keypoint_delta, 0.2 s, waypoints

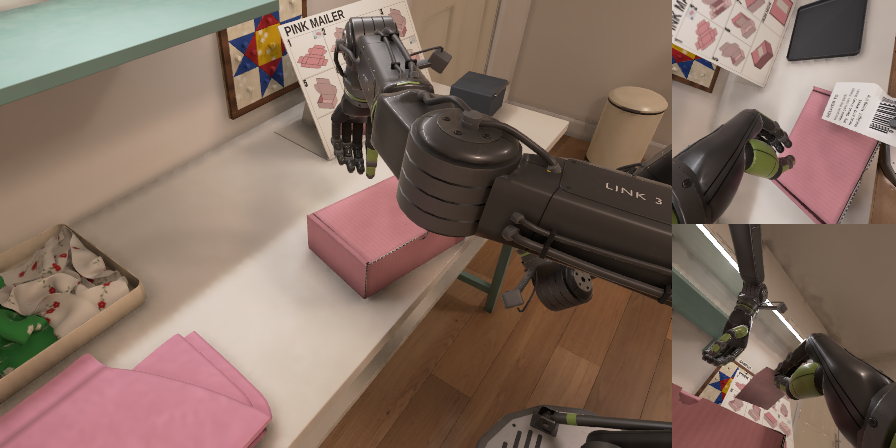R 214 451 657, -63 3 78, -2 -100 2, 0, tips 16 40 124, 22 50 126, 4 53 125, -13 47 122, -28 49 110. L 56 442 679, 5 95 -30, 13 -31 -94, 10, tips 15 -34 125, 21 -59 125, 4 -60 125, -13 -60 122, -28 -62 109. Base. Camera 596, 0 64 77, 100 0 0

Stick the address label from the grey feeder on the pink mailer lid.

R474504486502500501502500501t501507498i499496499m500498499r500500500l500501500 L500500500t500500500i500500500m500501500r500500500l500500500 B500500500
